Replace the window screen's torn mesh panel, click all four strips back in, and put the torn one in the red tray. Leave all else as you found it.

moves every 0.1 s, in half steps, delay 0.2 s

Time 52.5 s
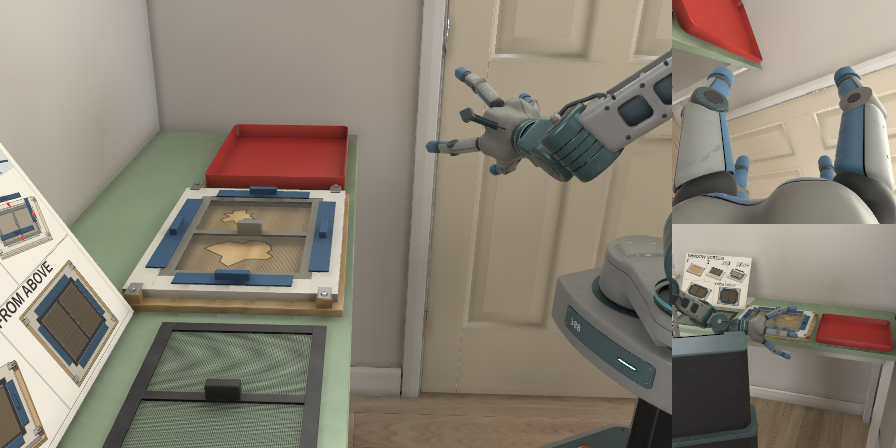C525 R561582541474514596588462529160t500407658i593500658m500593658r407500658e613529447

hold
B502500496
B506500487
B511500474
B517499461
R499500502 B522499449
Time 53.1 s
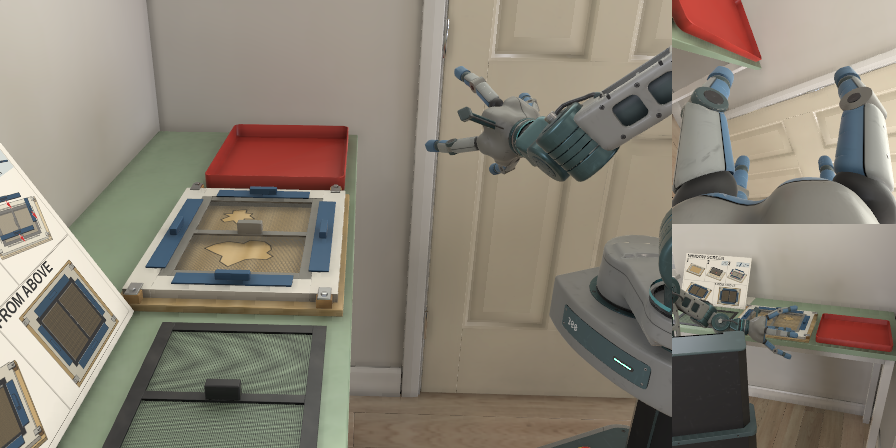C525 R561582543478514596589462526160t500407658i593500658m500593658r407500658e609529447

R499500502 B526499441
B529498434
B532498428
B534498425
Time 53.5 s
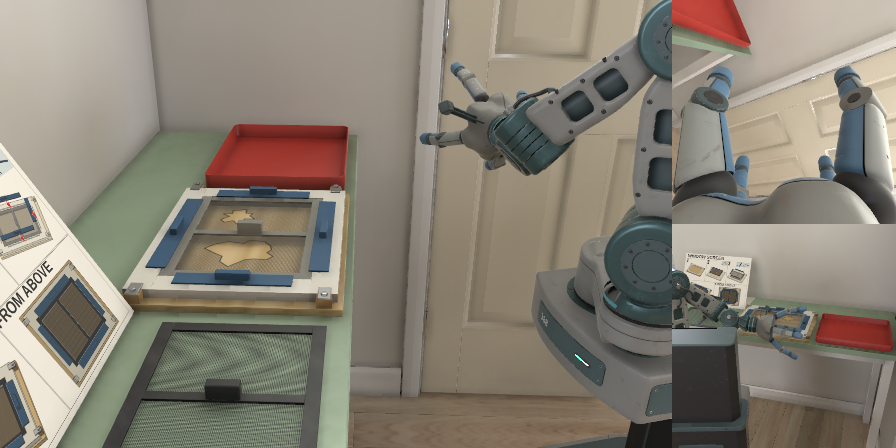C525 R561582552495514599592462510160t500407658i593500658m500593658r407500658e591529448

B534498425
B533498426
B531498431
B528498437
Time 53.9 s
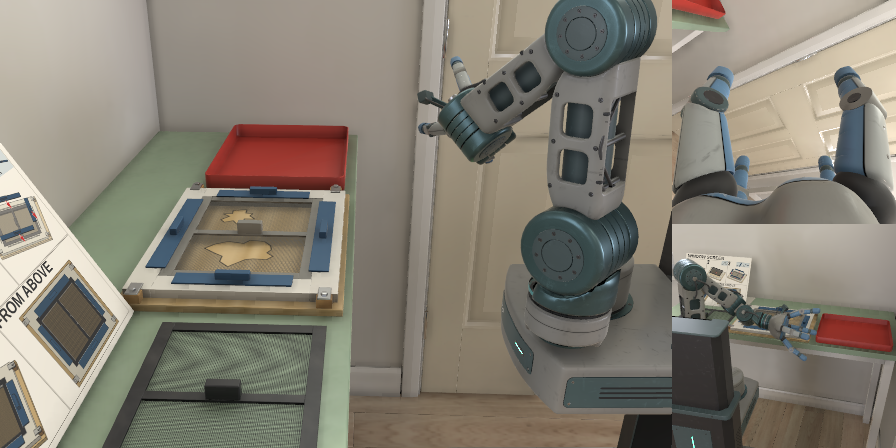C525 R561582562515514598592462492160t500407658i593500658m500593658r407500658e574529453

B525498445
B520499456
B515499468
B510499480
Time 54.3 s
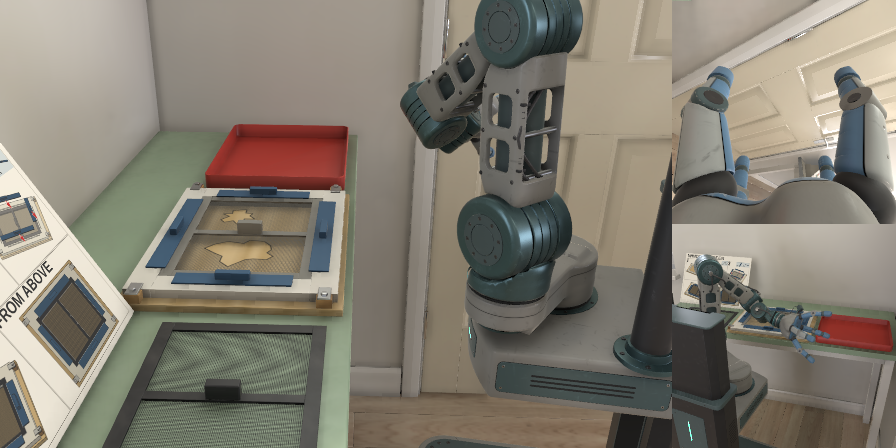C525 R564582571534514593588462473160t500407658i593500658m500593658r407500658e553529464

B504499491
R498500499
hold
hold
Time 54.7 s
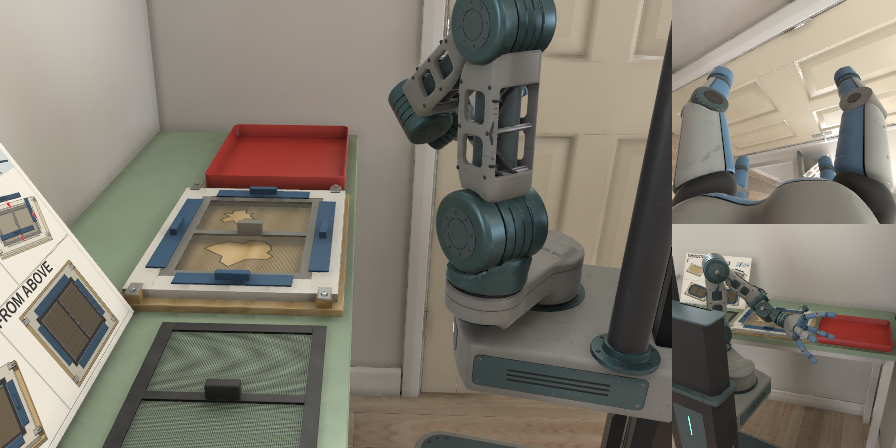C525 R565582573537514592587462470160t500407658i593500658m500593658r407500658e549529466

hold
hold
R497502500 B500500500
R492506501494500501500
R480516502486498499500
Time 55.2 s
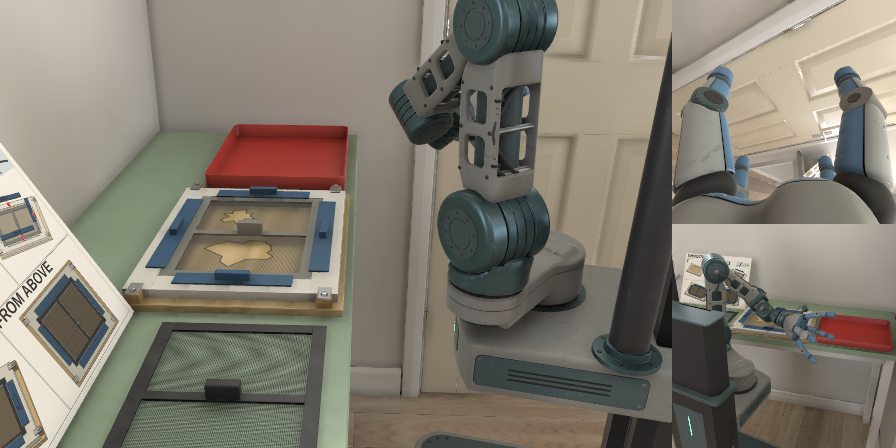C525 R565582573537514592587462470160t500407658i593500658m500593658r407500658e549529466

R460528502478494498500
R436540500468488498500
R411548496457478497500
R384550485448468492500
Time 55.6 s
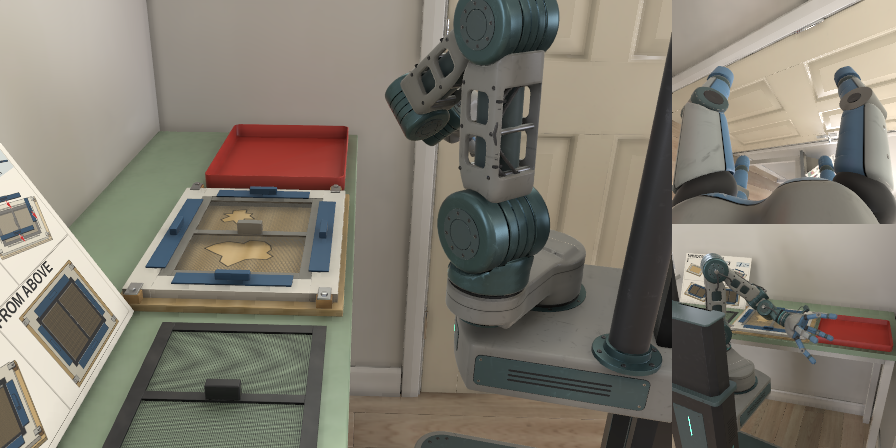C525 R559587573535524591588458477160t500407658i593500658m500593658r407500658e550529465

R358548470443454488500
R339540449440438483500
R330526424441422478500
R330512399444408474500
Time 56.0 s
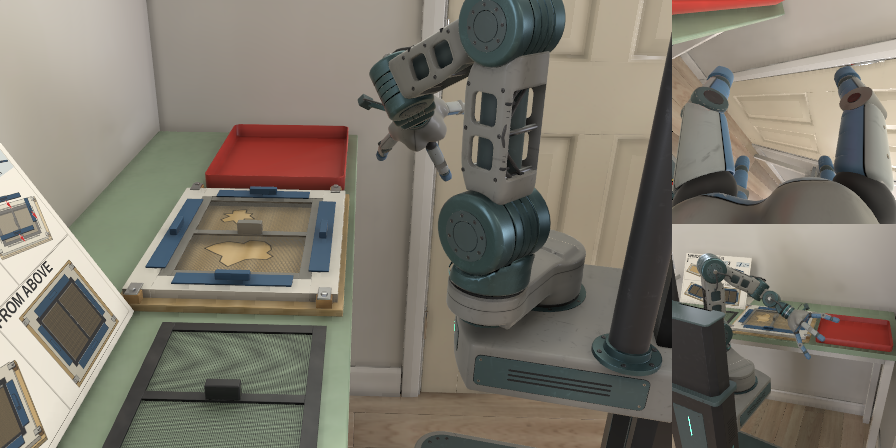C525 R537597570519551584586451511160t500407658i593500658m500593658r407500658e551529463

R345496377452398470500
R373480364461392469500
R404468360468390470500
R437462366477394471500e532522505
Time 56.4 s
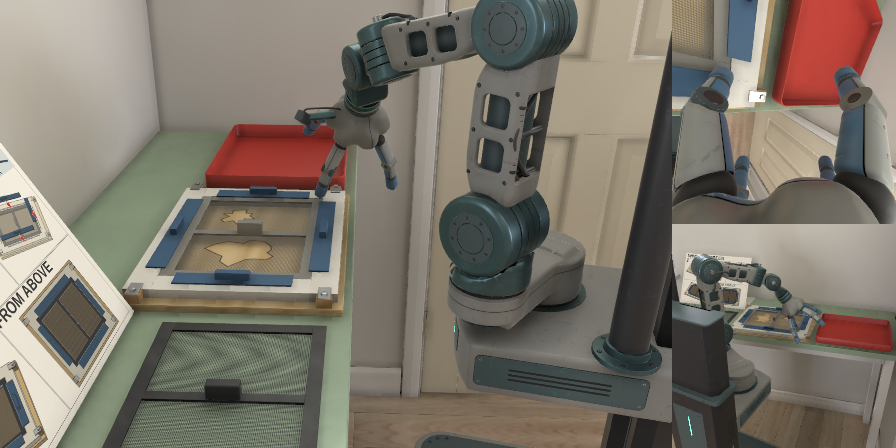C525 R498601545484583554539455581160t500407657i593500658m500593658r407500658e555529459

R466462382485404473500e534524512
R488466396488408473500e532522515
R503470418492426478500e517512511
R507480447496450486500e508506506
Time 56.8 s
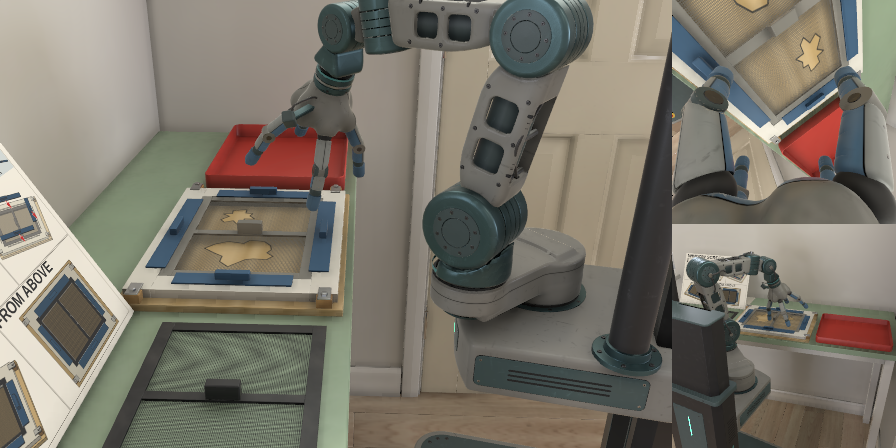C525 R485595521474592528475465590160t500407657i593500658m500593658r407500658e560531459

R504490472496472492500
R503496490497488498500
hold
hold
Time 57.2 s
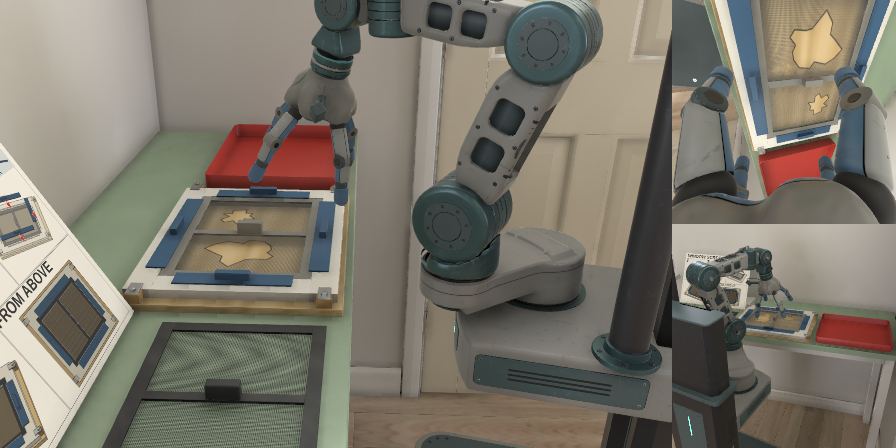C525 R486590507476596515437473573160t500407657i593500658m500593658r407500658e563533460

hold
R505510497497500495500t500505500i495500500m500495500r505500500
R511522493494500488500t500512500i488500500m500488500r512500500
R519542489489500481500t500512500
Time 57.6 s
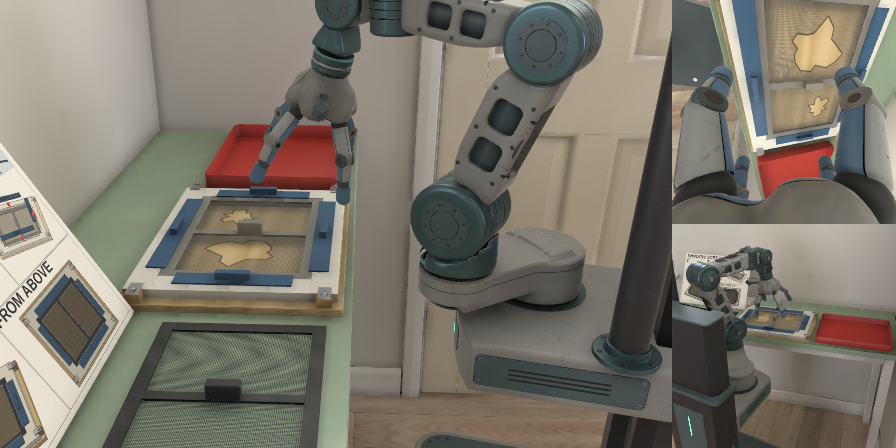C525 R486590507476596514436473572160t500407657i593500658m500593658r407500658e563533460

R525556484486500476500t500511500i489500500m500489500r511500500
R528562484485498473500t500511500i489500500m500489500r511500500
R525560484486498476500t500511500i489500500m500489500r511500500
R516548490490500484500t500511500i489500500m500489500r511500500
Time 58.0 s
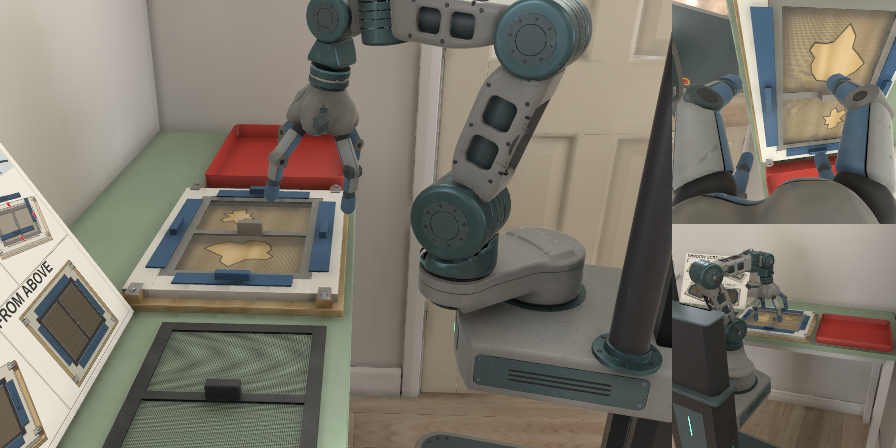C525 R491598505488599507433487573142t500420658i581500658m500581658r419500658e560532463

R507532495t500511500i490500500m500489500r511500500
R501516498t500511500i489500500m500489500r511500500
Rt500511500i489500500m500489500r511500500
Rt500511500i489500500m500489500r511500500
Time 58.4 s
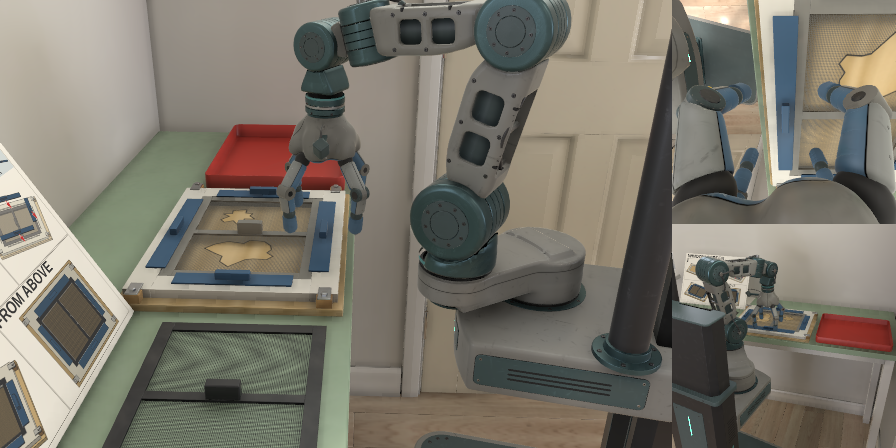C525 R494608502500600500432500573115t500434658i568500658m500568658r432500658e555530466

Rt500512500i489500500m500489500r511500500
Rt500512500i488500500m500488500r512500500
Rt500513500i488500500m500488500r512500500
Rt500513499i487500499m500488499r513500499
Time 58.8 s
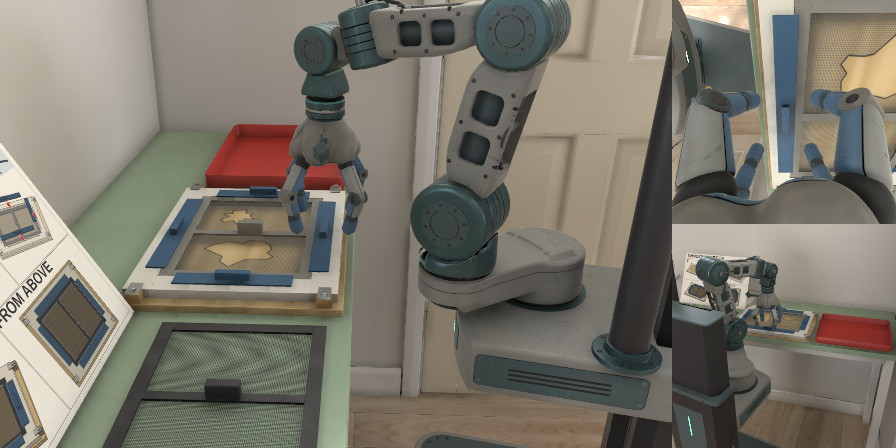C525 R494609502500600500432500573085t500450658i554500658m500554658r446500658e555530466

Rt500513499i487500499m500487499r513500499
Rt500512500i487500500m500487500r513500500
Rt500505500i488500500m500488500r512500500
R500506500t500504500i495500500m500495500r505500500
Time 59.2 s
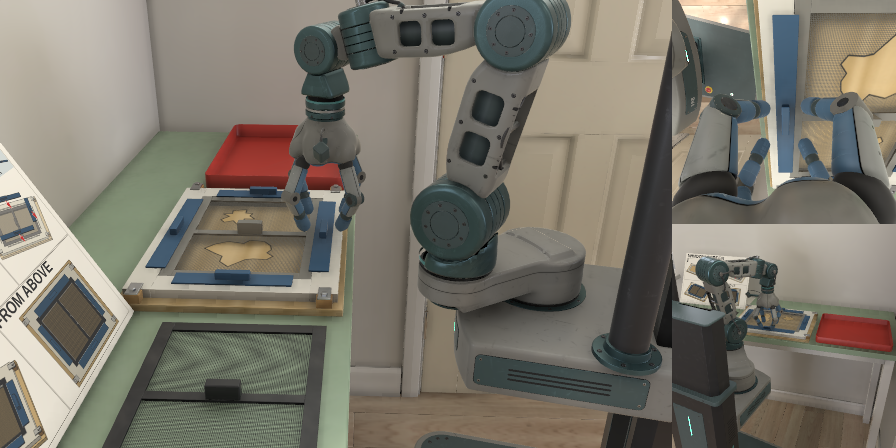C525 R494609502500600500432500573058t500464657i541500658m500541657r459500658e555530466

R500518500501498498500t500505500i494500500m500494500r506500500
R500524500i495500500m500495500r505500500
R500520500t500505500i495500500m500495500r505500500
R501514498t500505500i495500500m500495500r505500500
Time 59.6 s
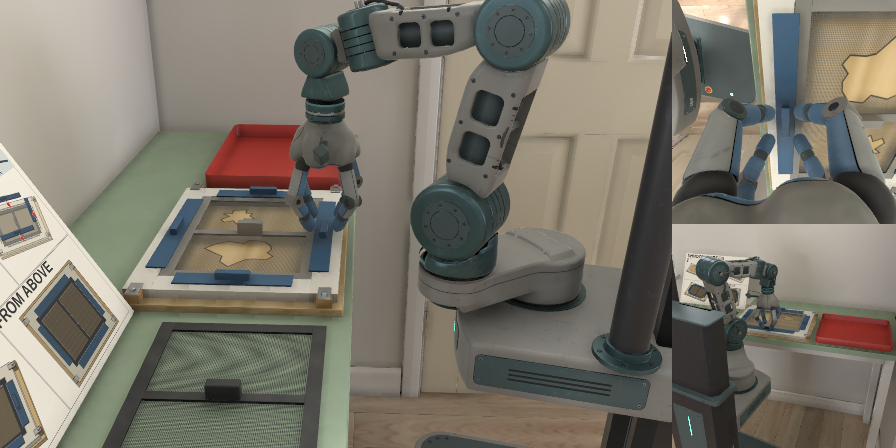C525 R494611502501600500431500573038t500473657i530500658m500530658r470500658e554530466

R500506500t500505500i495500500m500495500r505500500
Rt500505500i495500500m500495500r505500500
Rt500500499i494500500m500495500r505500500
Ri494500500m500499500r505500500
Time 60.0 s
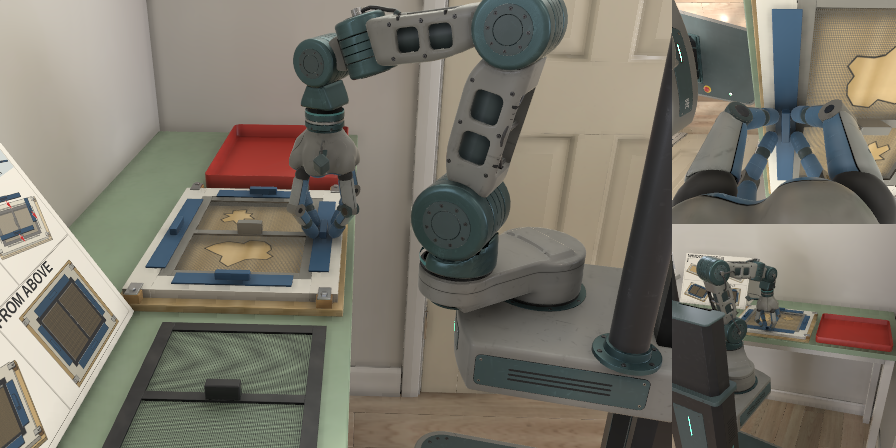C525 R494613502500600500431500572028t500478658i526500658m500525658r476500658e554530466

Rt500500499i499500499r505500500
Rr505500500
Rt500499501r506500500
Rt500504499i491500497m500492497r507500497
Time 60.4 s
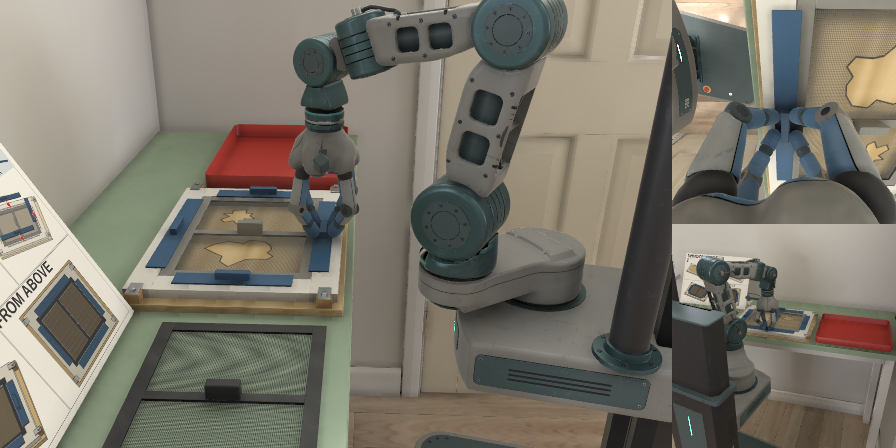C525 R494613502500600500431500572026t500478657i523500658m500524658r481500658e554530466

Rt500514493i476500488m500477488r521500487
Rt500522487i463500478m500464478r533500476
Rt500520487i462500475m500463475r535500473
Rt500517489i464500475
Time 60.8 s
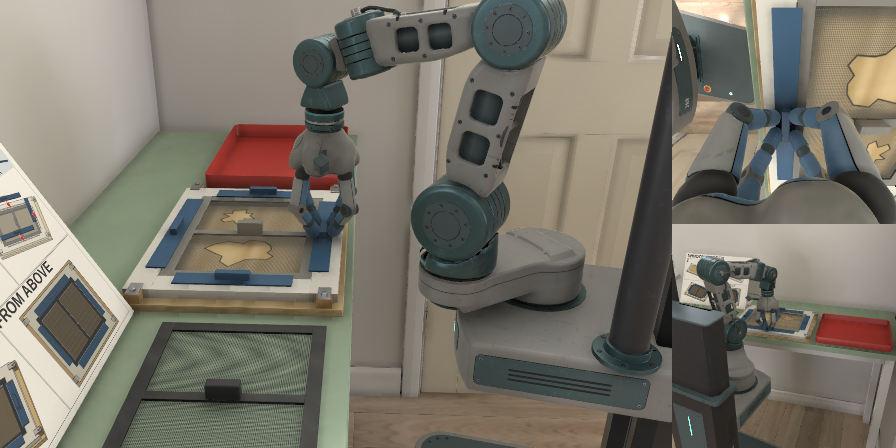C525 R494613502500600501431500573020t500483656i521500657m500521657r484500657e554530467

Rt500516490
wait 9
Rt500515491i464501475m500464475r534501474
hold
hold
hold
hold
hold
hold
hold
R503498500
R503494500
R503490500t500514492i464501475r535501474
R503486500i464501474m499464474r535501473
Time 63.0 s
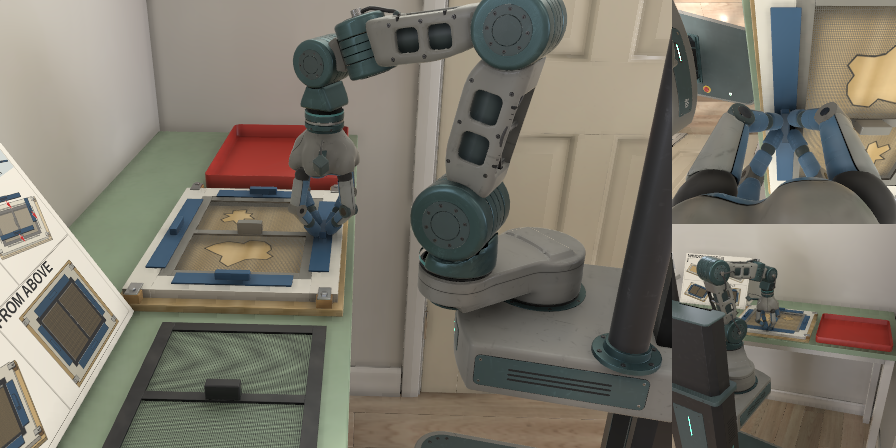C525 R494613502500600500431500573015t500485653i520500656m500520656r485500656e554530466

R500488500i464501474m499464474r534501474
R502490501i464501475m499464475r534501474
R500494500i464501475m499464474r534501474
R500496500i464501475m499464474r534501474
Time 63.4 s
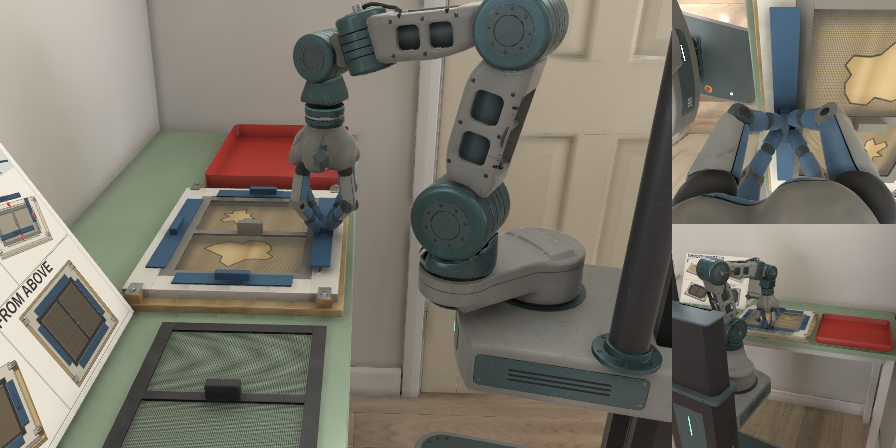C525 R494611502500600500431500573015t500485654i519500656m500519656r485500656e555530466

Ri464502475m499464474r534502474
Ri464502475m499464474r534502474
Ri464502475m499464474r534502474
Ri464502475m499464475r534502474
Ri464502475m499464475r534502474
R506500499i464502475m499464474r535502474
R510500500t500514493i464502475m499464474r535502474
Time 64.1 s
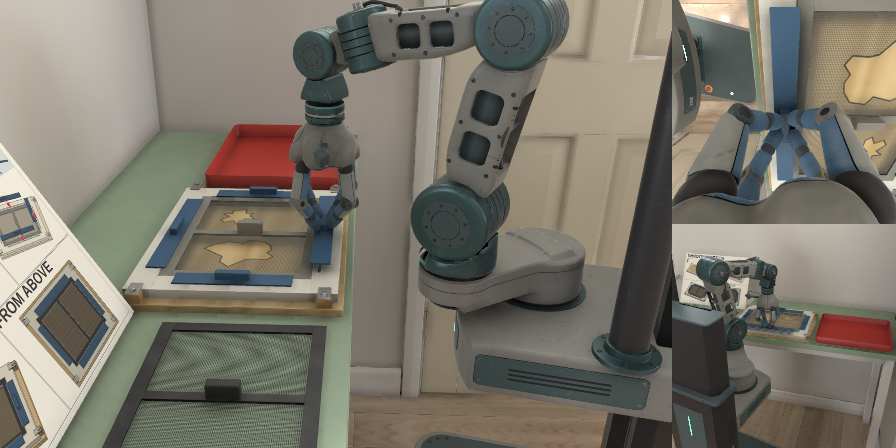C525 R494611502501600500431500573015t500485654i519500656m500519656r485500656e555530466

R513502500i464502475m499464474r535502474
R510504500i464502474m499464474r535502473
R507506501i464502474m499464474r535502473
R502506501i464502475m499464474r535502474
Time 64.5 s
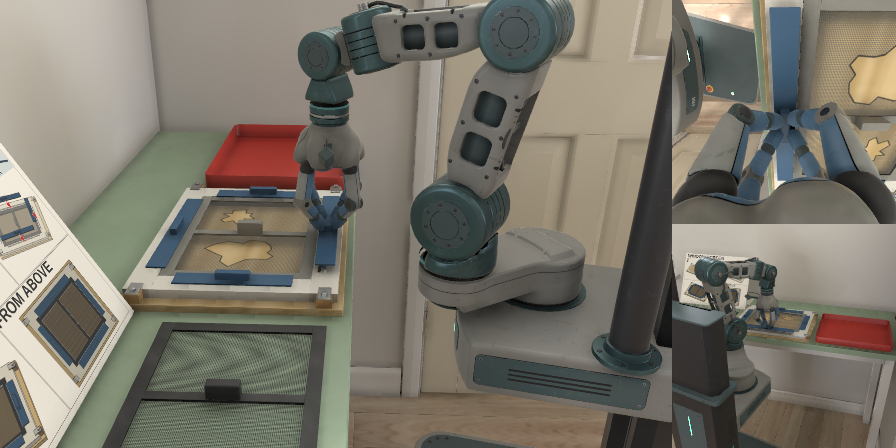C525 R497611502500600500431500573015t500485654i519500656m500519656r485500656e556531465

Ri464502475m498464474r535502474
R500500500i464502474m498464474r535502473
Ri464502474m498464474r535502473
Ri464502474m498464474r535502473
Ri464502474m498464474r535502473
Rt500507496i480501489m499480489r519501488
R501500498t500501500i500500501m500501500r500500501
Rt500498500i502500500m500502500r498500500
Rt500496500i504500500m500504500r496500500
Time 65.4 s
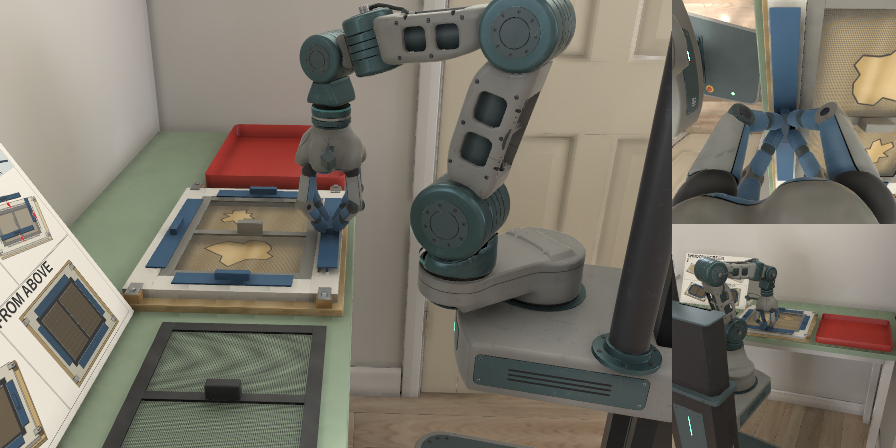C525 R497612502501600500431500573016t500485654i520500656m500520656r485500656e556531465

R498494499t500492501i506500500m500505500r490500500
R498476499t500489502i508500500m500507500r487500500
R489460501502500504500t500491502
R472452500506500512500t500496501i502500500m500502500r496500500
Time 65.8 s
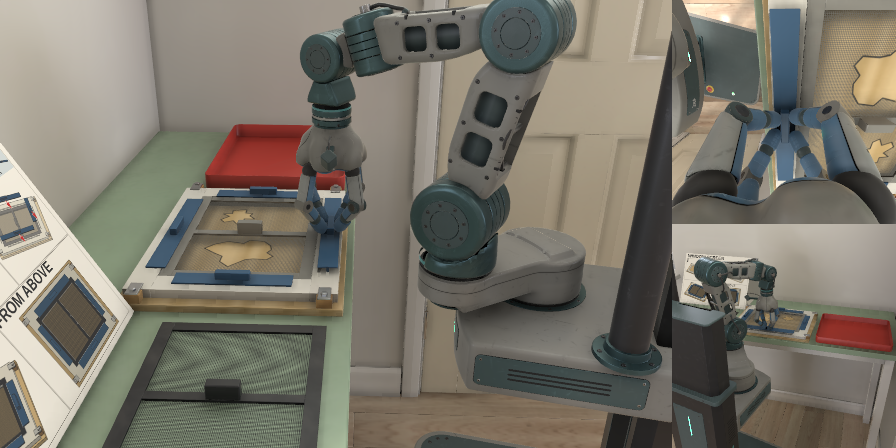C525 R497611502501600500431500573028t500478655i525500657m500525657r478500657e557531465

R442456500509500520500t500499501
R410468501513500528500i499500501m500499501
R391480503512500530500
R382488504507500526500
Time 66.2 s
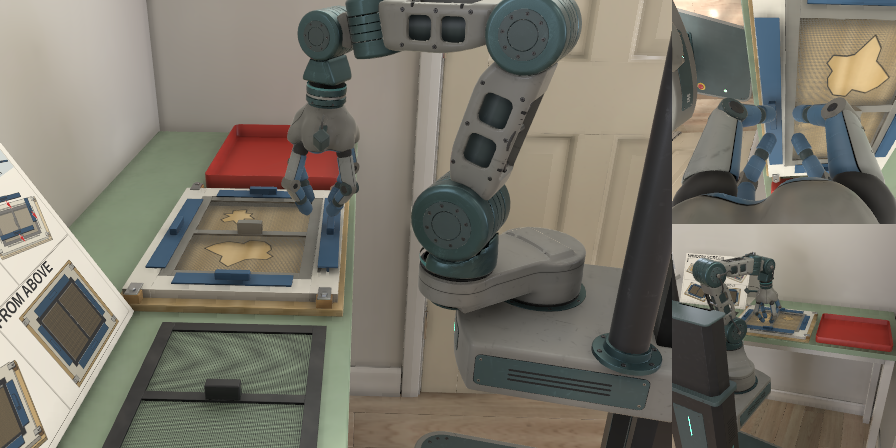C525 R490602502492600504432492572037t500472657i529500657m500528657r471500657e558531464

R379494504502498517500
R377502504498498506500
R377510504493500492500
R377516504487500477500
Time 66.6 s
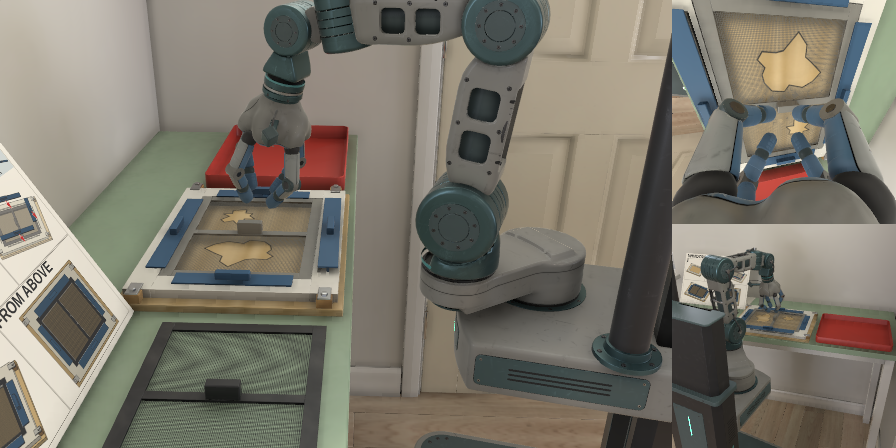C525 R463599503476597510434477571037t500472657i528500658m500528658r472500657e543529473

R388524506488500470500
R410532508490500471500
R443536504493500479500
R475536503496500489500
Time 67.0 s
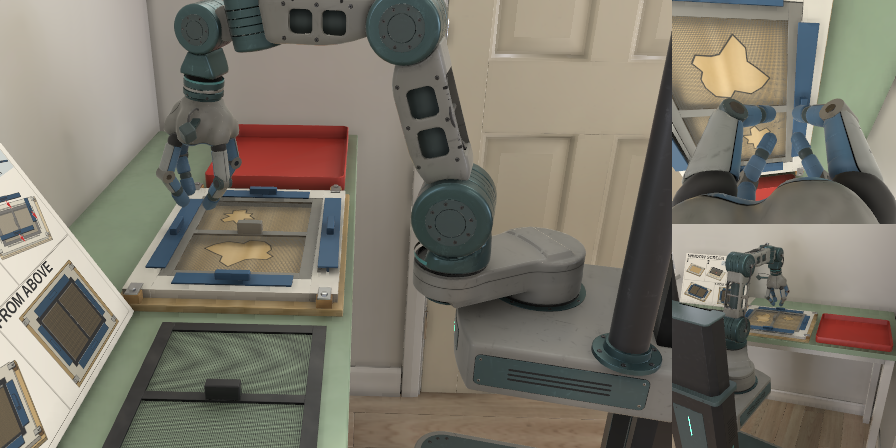C525 R442602504491599503432491573037t500472657i528500658m500528658r472500657e518533483

R494526501
R500512500
hold
hold
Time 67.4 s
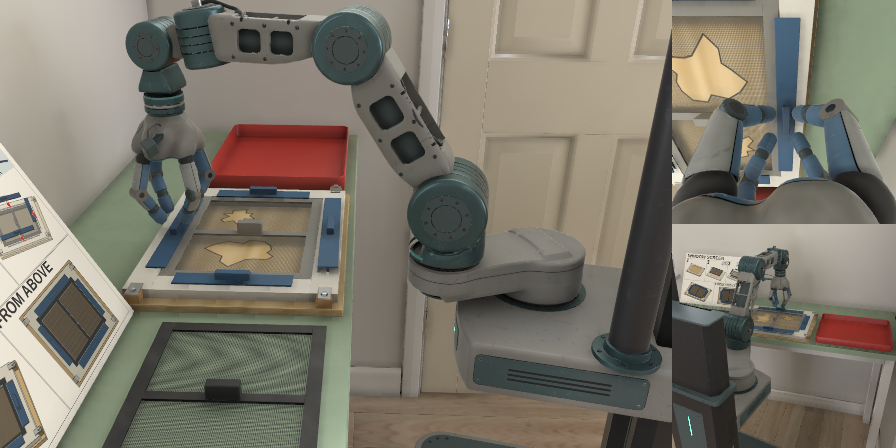C525 R434608504501600500431501573037t500472657i528500658m500528658r472500657e504540488

hold
R500512503t500504501i494500500m500494500r504500501
R499522504
R500524503t500505500i494500500m500494500r504500500
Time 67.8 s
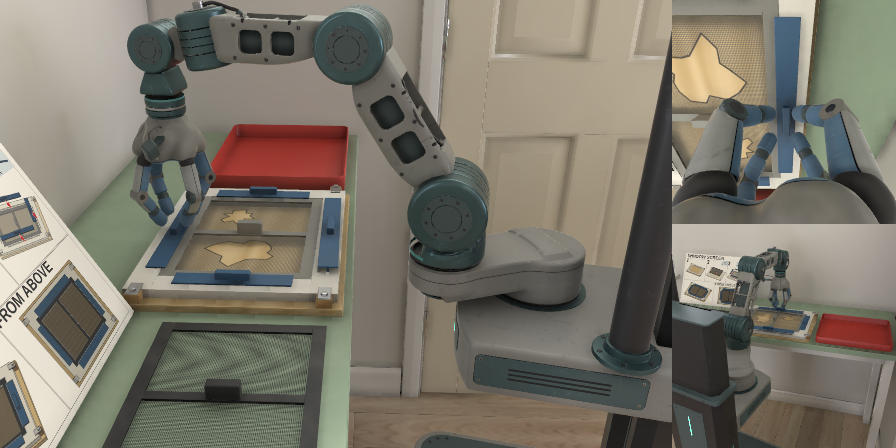C525 R434610504501600500431500573035t500473657i527500658m500527658r472500657e504540488

R500518500t500506500i494500500m500494500r506500500
R500510500t500506500i499500500m500499500r506500500
R502506501500500500500t500506500r505500500
Rt500506499r506500499
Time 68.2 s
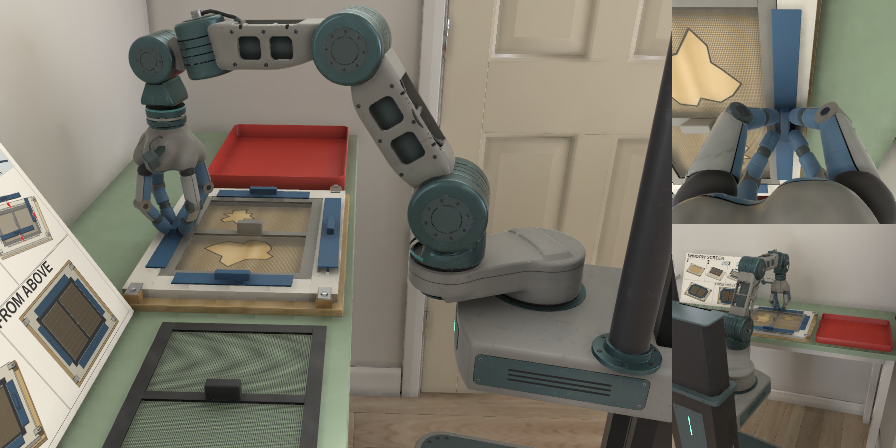C525 R434613504500600500431500573023t500480658i522500658m500521658r479500658e504540488

Rt500501499r506500499
Rr505500500
Rt500510495i484500493m500484493r513500493
Rt500520489i471500483m500471483r526500483
Rt500526484i461500473m500461473r536500473
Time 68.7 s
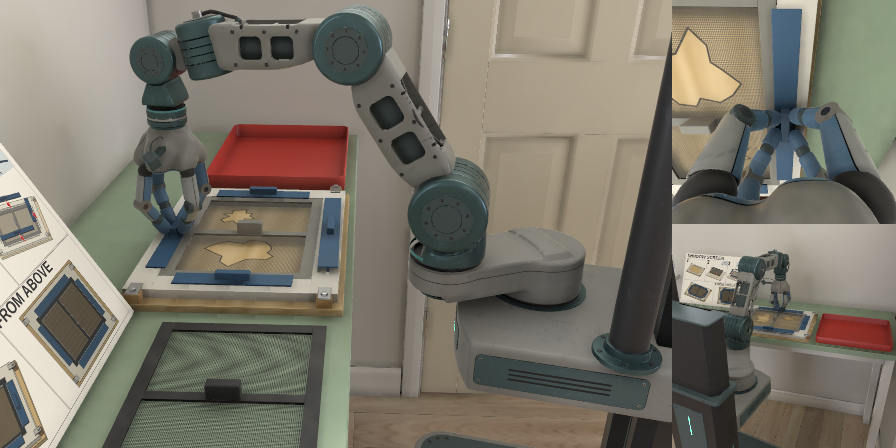C525 R434613504500600500431500573019t500483657i522500658m500522658r483500658e504540488

hold
Ri463500475r534500475
R502498501m500464475
R502496501t500523486
R502492501
R502488501
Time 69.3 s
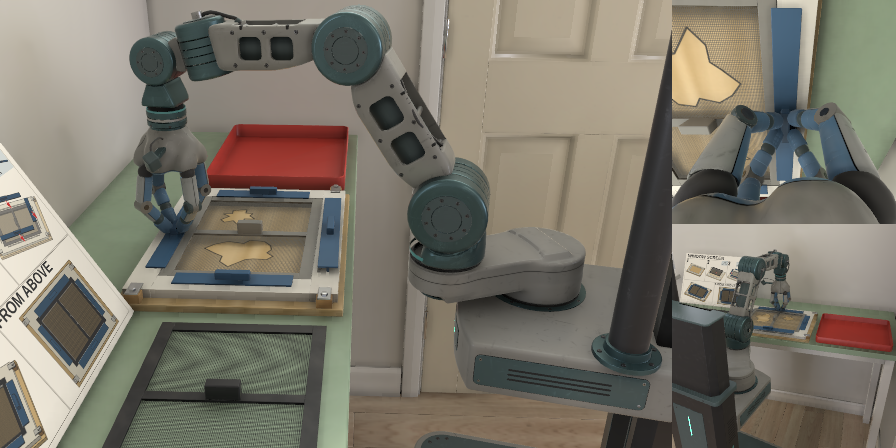C525 R434613504500600500431500573015t500485656i520500657m500519657r485500656e504540488

R502484501
R503486500t500521488i466500478m500466478r531500478
R500492500t500516491i473500484m501473484r524500484
hold
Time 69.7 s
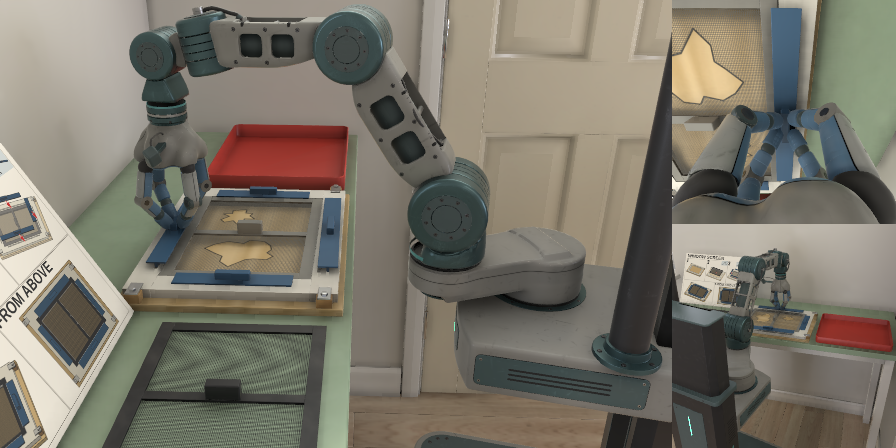C525 R434611504500600500431500573015t500485656i520500657m500519657r485500656e504540488

Rm501473484
R500498500m501473484
hold
hold
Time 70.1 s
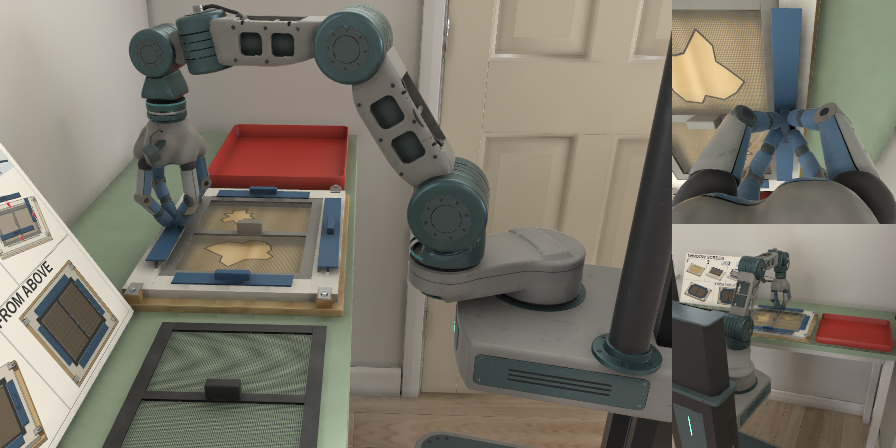C525 R434610504500600500431500573015t500485656i520500657m500520657r485500656e504540488

hold
R493500499
R486502499
R484504500
R487504500
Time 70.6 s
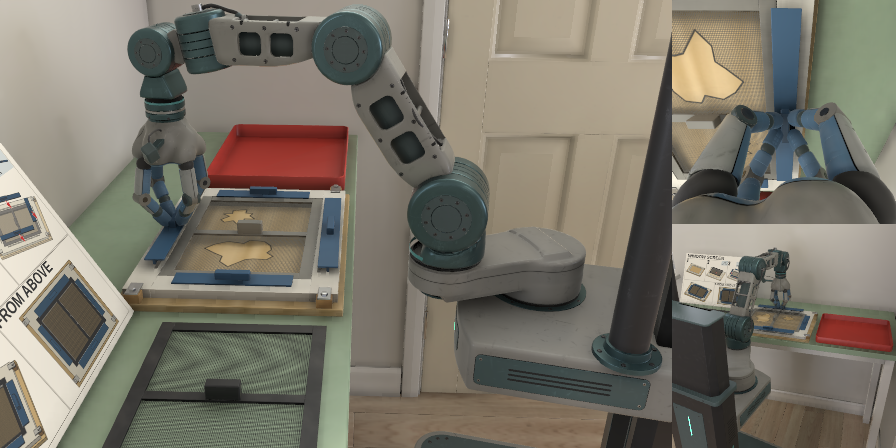C525 R433610504500600500431500573015t500485656i520500657m500520657r485500656e503540489

R494504501e494508495
R497506500
hold
hold
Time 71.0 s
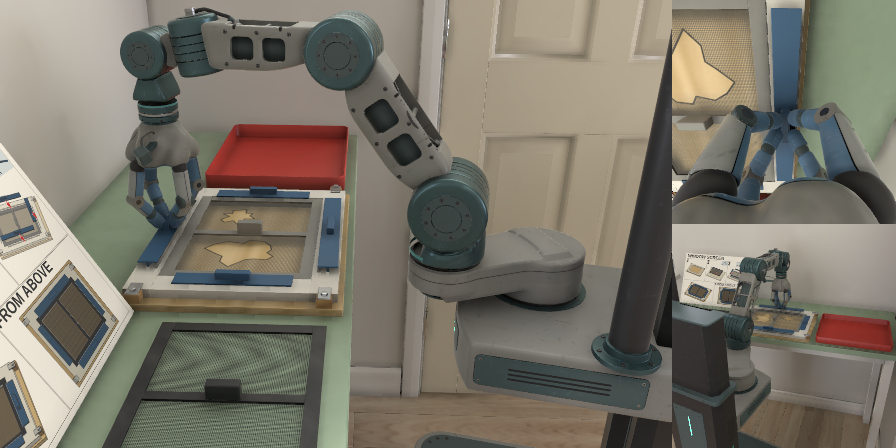C525 R431611504500600500431500573015t500485656i520500657m500520657r485500656e501542489

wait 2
R501500498t500508496i486500493m501486493r513500493
Rt500499500i501500500m500499500r501500500
Rt500498500i502500500m500502500r498500500
R500498500t500496500i504500500m500504500r496500500
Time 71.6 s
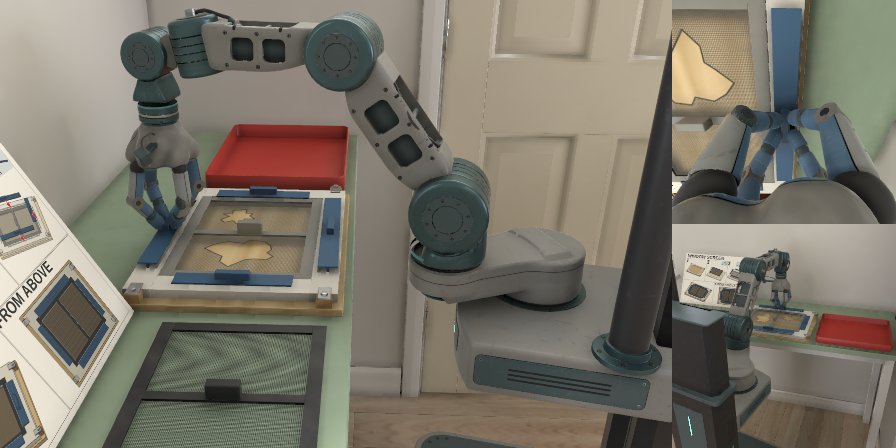C525 R431612504500600500431500573016t500485656i520500657m500520657r484500657e501542488

R500484500t500490500i508500500m500509500r490500500
R502466497500502503500t500488501i509500500m500510500r488500500
R518454481501516511500t500491501i506500500m500506500r491500500
R531452464501532521500t500497500i501500500m500501500r496500500
R544462448499548527500i498500500m500498500
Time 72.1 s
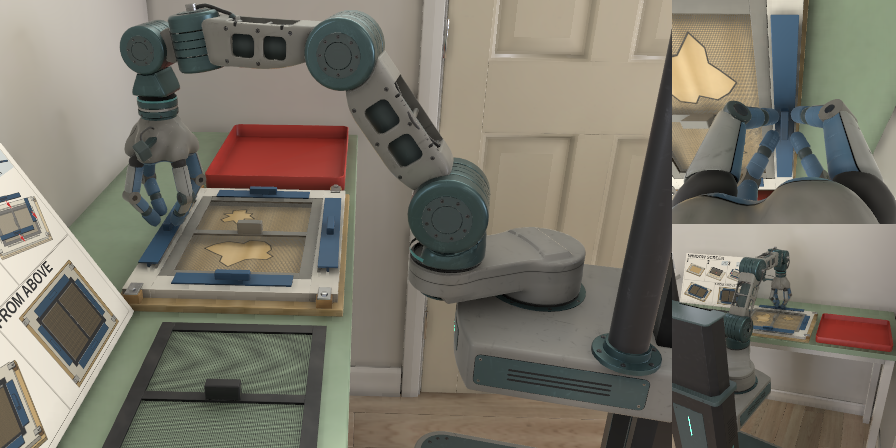C525 R432607503498600500433499574038t500473657i529500657m500529657r474500657e505540487

R547478443495558529500t500501500
R549488442489564524500
R547490443485568516500
R545496446481570508500
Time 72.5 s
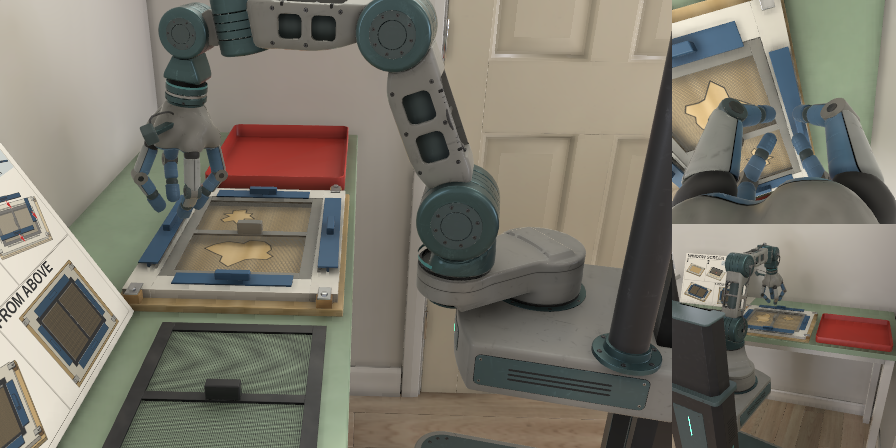C525 R440600493479598502465490593038t500472657i528500657m500529657r472500657e526531475

R543498445479568501500
R543502445479568494500
R543504445480568487500
R542508444483566479500
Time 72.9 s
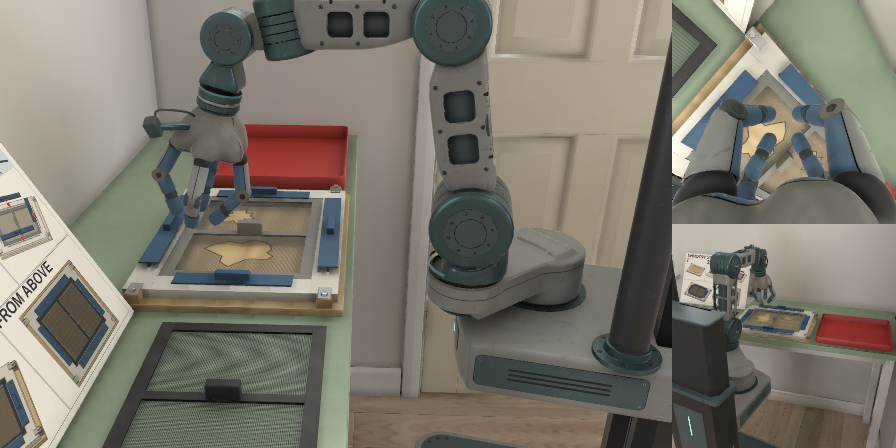C525 R449599481475597501515503599037t500472657i528500657m500528657r472500657e537529469

R545512444487564474500
R541520445494556472500
R537528450498546473500
R522534469501528483500
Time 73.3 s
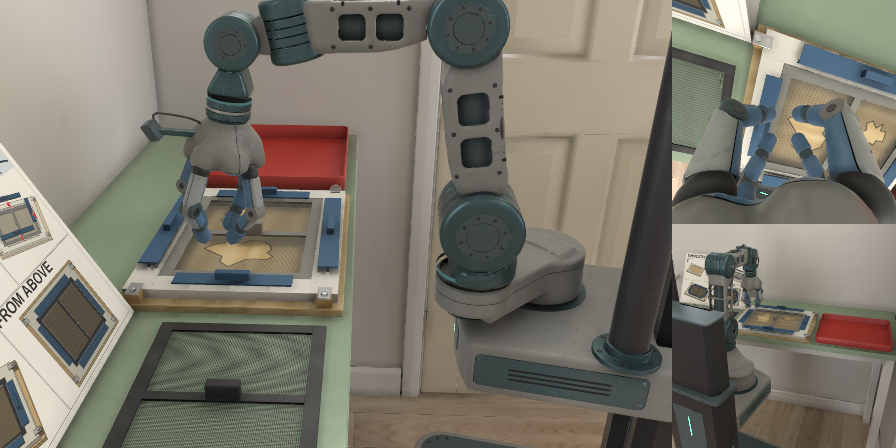C525 R458601470487599499555508583037t500472657i528500657m500528657r472500657e538530466

R509532489501510493500
R501518498500502497500
R500506500
hold
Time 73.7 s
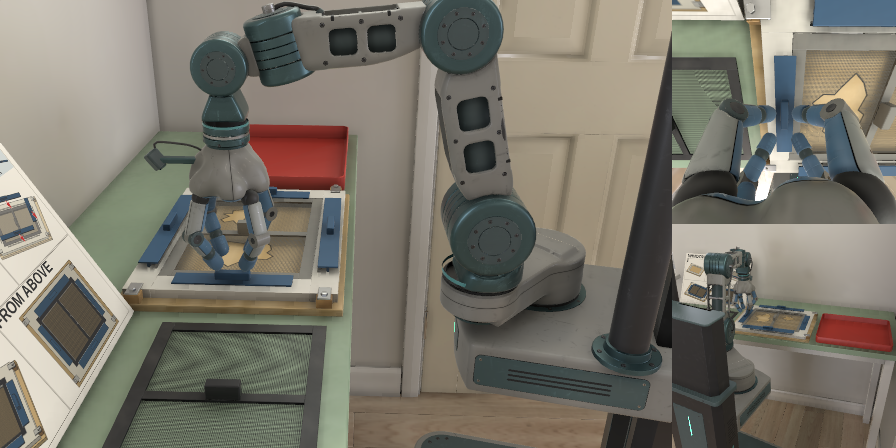C525 R463608463500600500573500569037t500472657i528500657m500528657r472500657e534531464

hold
R497514500t500504500i496500500m500496500r504500500
R496526499
R497526500t500504500i496500500m500495500
